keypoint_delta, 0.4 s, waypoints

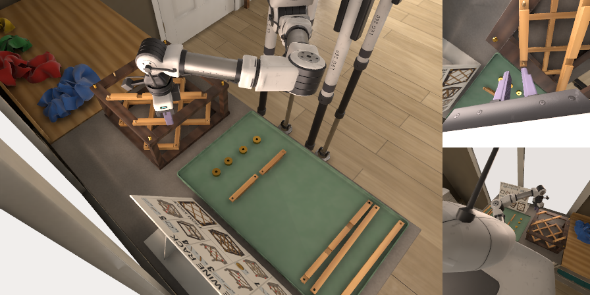R -182 724 579, 0 100 0, -18 0 98, 22. Base. Camera 934, -3 84 54, 100 4 0

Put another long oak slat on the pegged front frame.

R611512402507499501493499498
